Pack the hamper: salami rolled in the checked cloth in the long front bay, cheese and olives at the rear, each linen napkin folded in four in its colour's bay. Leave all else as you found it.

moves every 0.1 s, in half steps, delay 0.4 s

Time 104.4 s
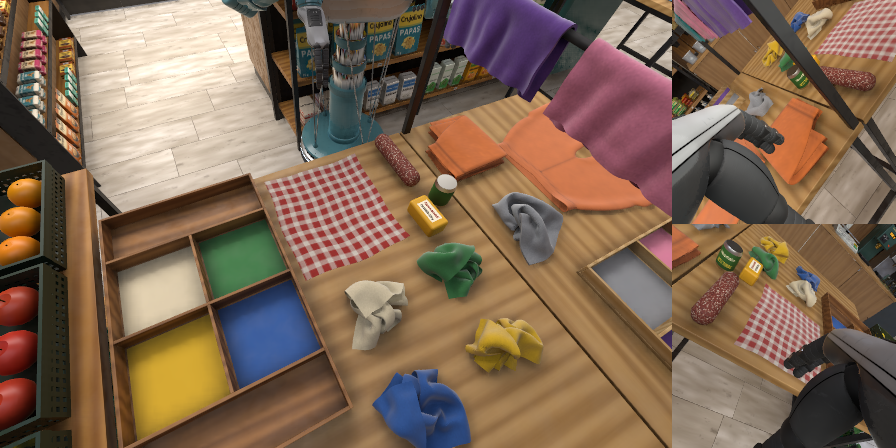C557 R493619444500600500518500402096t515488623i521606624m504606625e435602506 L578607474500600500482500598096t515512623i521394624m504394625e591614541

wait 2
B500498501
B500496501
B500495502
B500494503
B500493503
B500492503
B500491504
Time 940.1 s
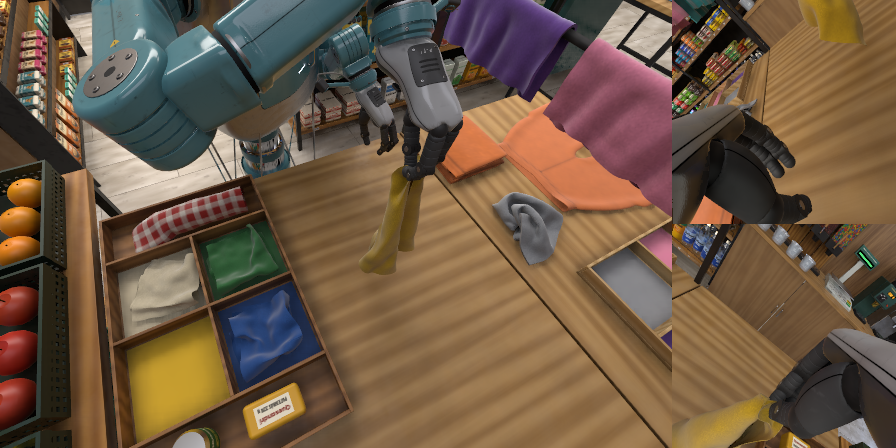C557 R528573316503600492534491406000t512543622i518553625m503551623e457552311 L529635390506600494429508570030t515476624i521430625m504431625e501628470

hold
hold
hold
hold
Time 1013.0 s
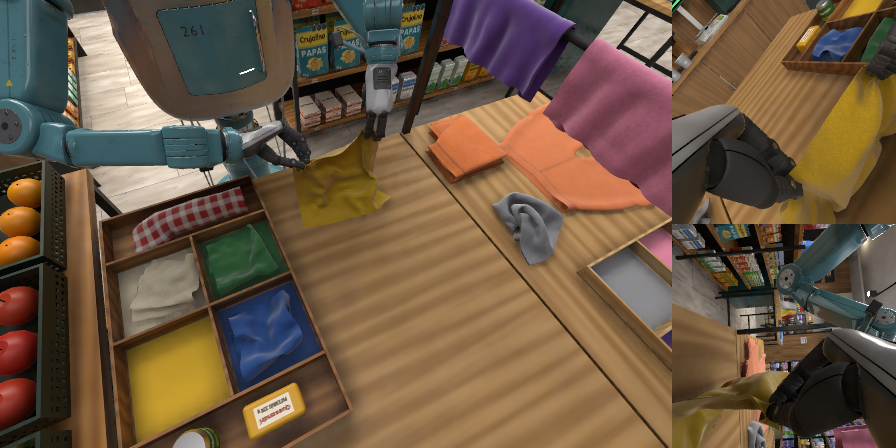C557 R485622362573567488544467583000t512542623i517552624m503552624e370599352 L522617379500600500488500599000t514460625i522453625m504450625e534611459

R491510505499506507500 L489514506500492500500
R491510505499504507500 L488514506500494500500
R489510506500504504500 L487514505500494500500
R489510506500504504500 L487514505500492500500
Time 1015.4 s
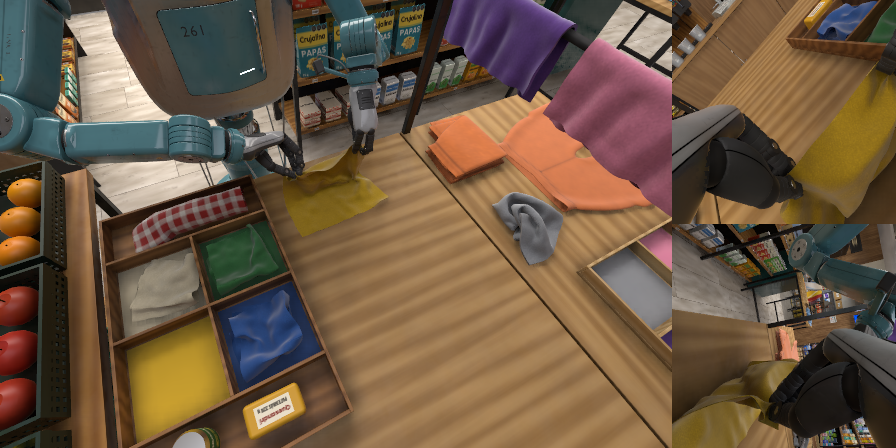C557 R481632363556581484557476579000t512542623i517552624m503552625e370595350 L518629380500600500473500596000t514460625i522453625m504450625e528616465

R511514492501500511500 L510518493
R510512493504498512500 L510518493500498500500
R511512492504500512500 L510516493
R511514492504500512500 L510514493500498500500
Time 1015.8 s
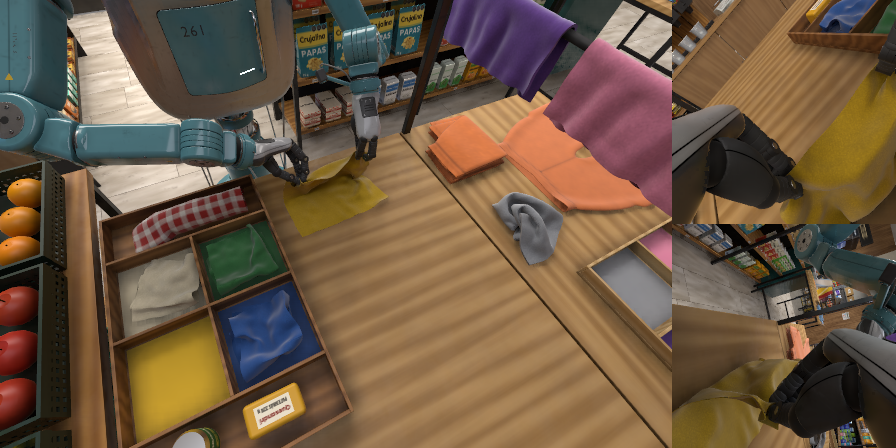C557 R484636362548586485559481578000t512542623i517552624m503552625e377594349 L520633379500600500472500596000t514460625i522453625m504450625e527617466

R511514490502500512500 L510516493
R511512492502502512500 L509516491500498500500
R511512490505502513500 L509516491
R511514490505502513500 L509514491500498500500
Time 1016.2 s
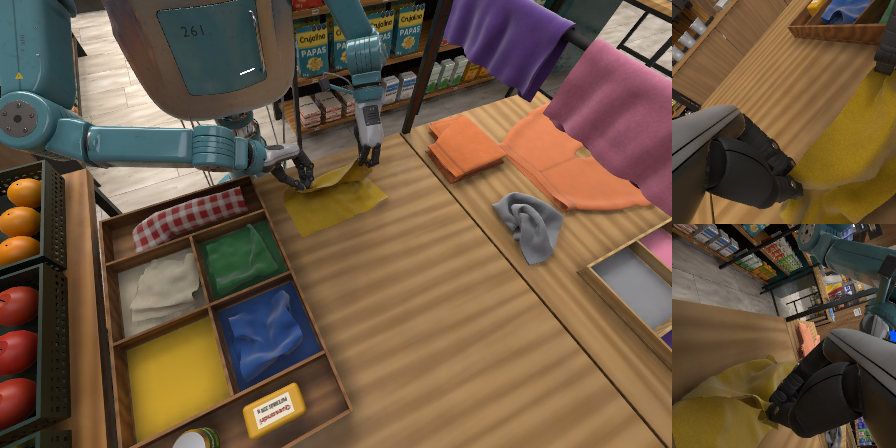C557 R486639360541591488560484578000t512542623i517552624m503552625e383593349 L522637377500600500471500596000t514460625i522453625m504450625e527617466

R511514492504502512500 L510516493499496498500
R511514492504502512500 L508516494
R511514490502502512500 L507516492500498500500
R511514490503502514500 L509516491
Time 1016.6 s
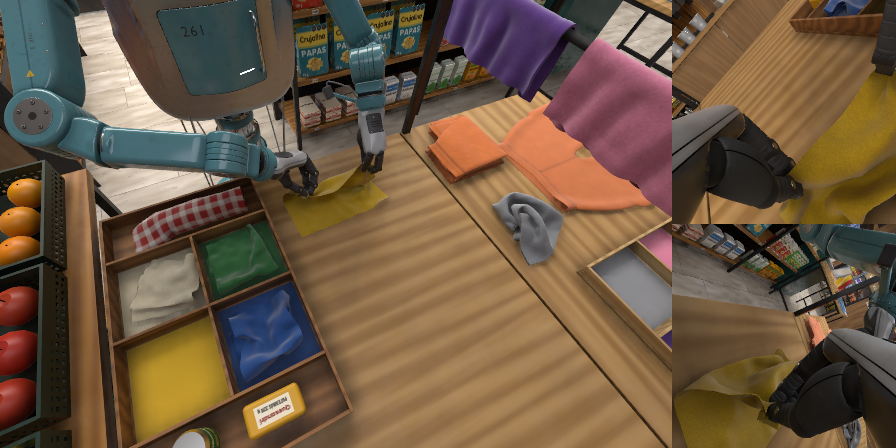C557 R487641358533594490562487577000t512542623i517552624m503552625e388592349 L524640375500600500470500595000t514460625i522453625m504450625e526617466

R509514491504502512500 L509516491
R509512491503502510500 L507516492500498500500
R509512491503504510500 L507516492
R509514491503504510500 L507516492
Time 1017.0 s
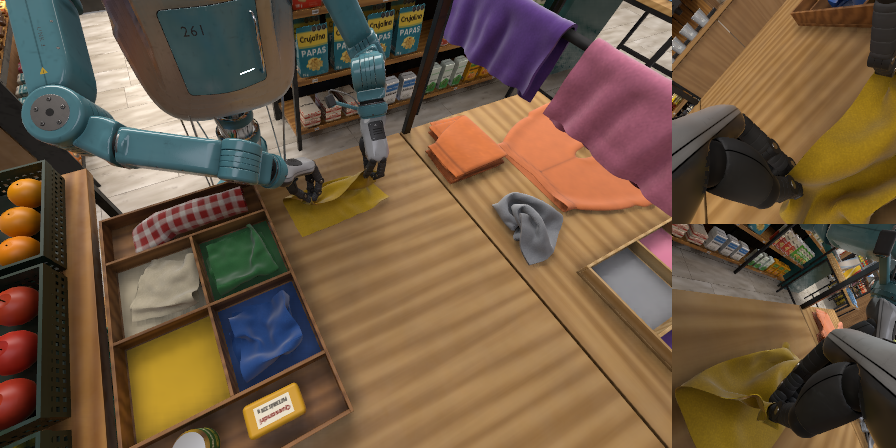C557 R490645356522597492564492576000t512542623i517552624m503552625e396590350 L526644373500600500468500595000t514460625i522453625m504450625e525618465

R509516491503504510500 L507516492500498500500
R509514491503504510500i503484493 L507516492
R505512493502502508500 L505514493
R504508495501502506500 L504510495
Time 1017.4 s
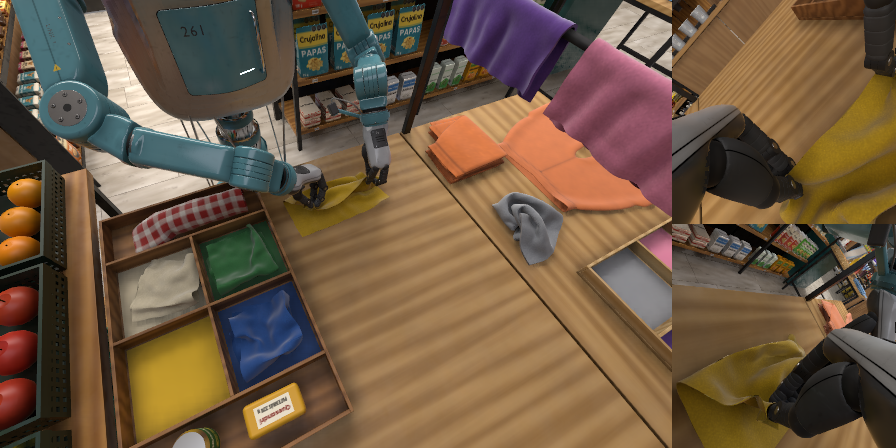C557 R491648354515599494567494574000t512542623i517552624m503552625e402590352 L527647372500600501467500594000t514460625i522453625m504450625e525618464

L501504497
hold
hold
hold
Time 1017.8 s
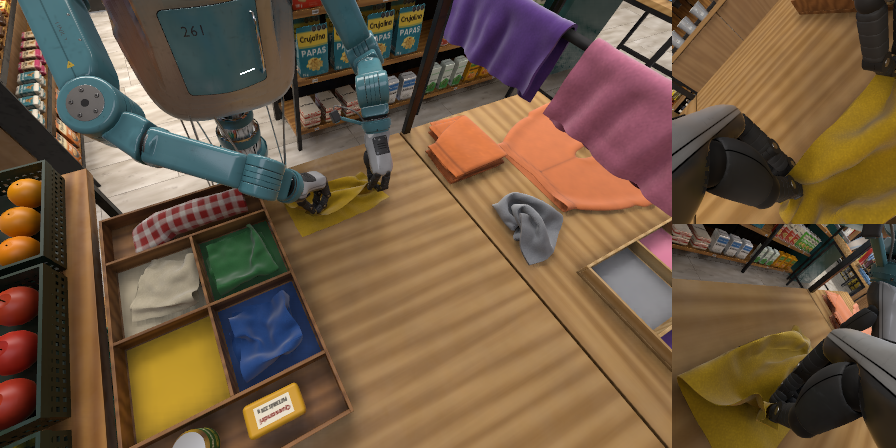C557 R492651353509600496568497573000t511542623i517552624m503552625e408589354 L529650370500600501467499594000t514460625i522453625m504450625e524619463

hold
R499504498503498501500 L500504500500498500500
R500508496504496503500 L501506497
R503512496503496505500 L500510496500498500500
R502514495502494508500e533486512 L500512496498496501500
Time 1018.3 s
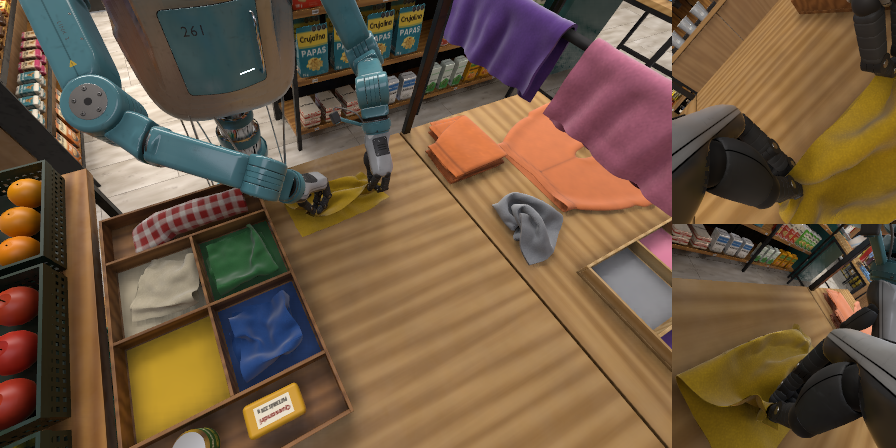C557 R492651353508600496569498573000t511542623i517552624m503552625e408589354 L529650370500600501466500594000t514460625i522453625m504450625e524619463

R502516495504494507500e541482517 L500512496
R501514493504494507500 L500512496500496500500
R500512496503494505500 L500510496
R501508497500496504500 L500508496
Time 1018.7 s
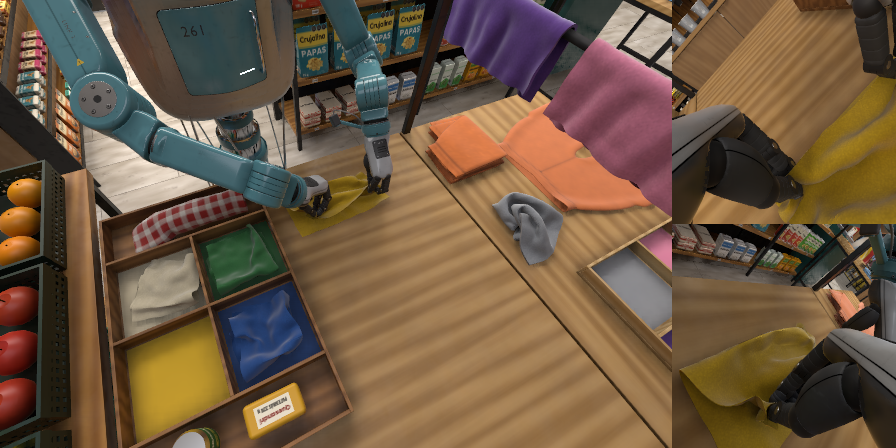C557 R492653352505600498566498575000t511542623i517552624m503552625e413588357 L529652369500600500465500593000t514460625i522453625m504450625e523620463

hold
L500502500
hold
hold
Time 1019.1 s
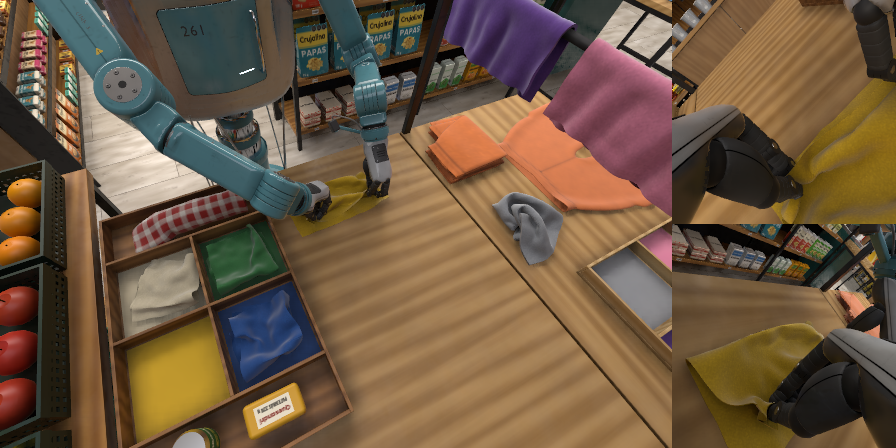C557 R492656351501600500563499578000t511542623i517552624m503552625e421585362 L529654368500600500463500593000t514460625i522453625m504450625e522620462

hold
R495502496t506518492i503487494m502495497
R493502490t504501498i503502499m501508500
R492500489t503480501i503519501m501517500
R492500489t502473501i500524501m500520500
R489500488t501474502i500523501m500516501
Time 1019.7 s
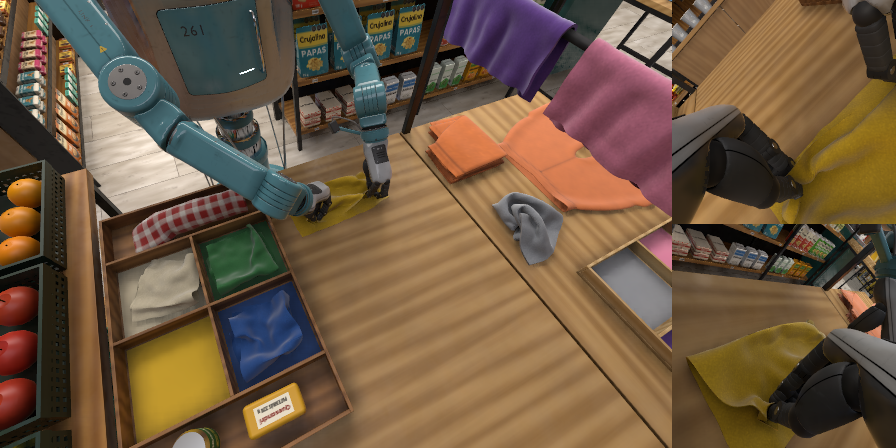C557 R492656351500600500563500578000t512542623i517552624m503552625e421585362 L529655368500600500463500593000t514460625i522453625m504450625e522620462

R490500489501500502500t500487500i500512500m500512500
R492500489m500507500
R493500490i500501500
R495500494
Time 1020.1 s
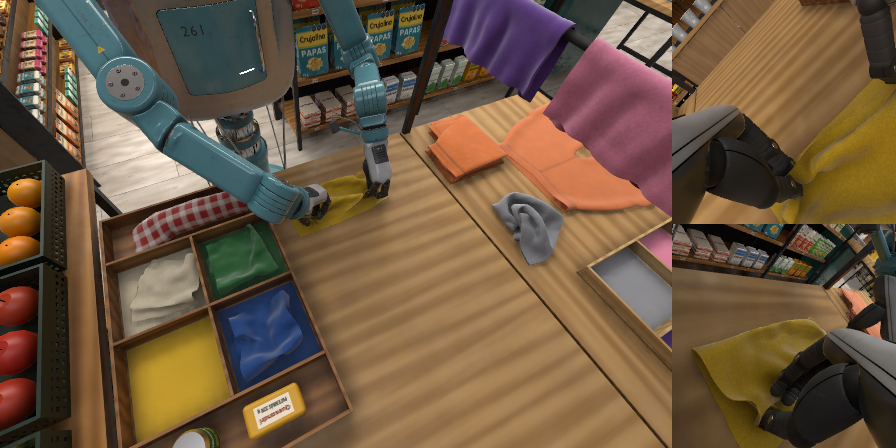C557 R491656349500600500563500578026t515527624i521568625m504567625e421585361 L529655368500600500463500593000t514460625i522453625m504450625e522620462

hold
hold
hold
hold
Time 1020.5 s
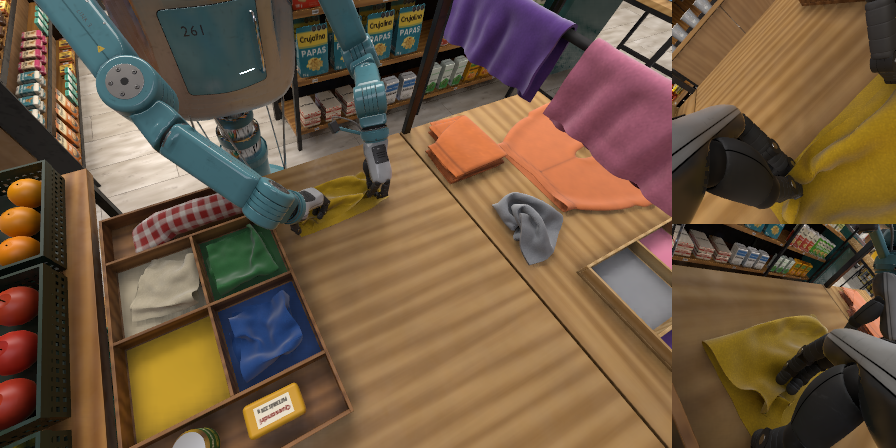C557 R488656346500600500563500578051t515514624i521580625m504579625e421585361 L529655368500600500463500593000t514460625i522453625m504450625e522620462

L503500496500498500500t504475489i498513494m501507496
L504502491500496500500t503491496i499500499m500497499
L505502488500494500500t501510499i501486501m500484500
L505502488500494500500t502517500i501481501m500486500
L505502488499494498500t502518500i500479500m500485500
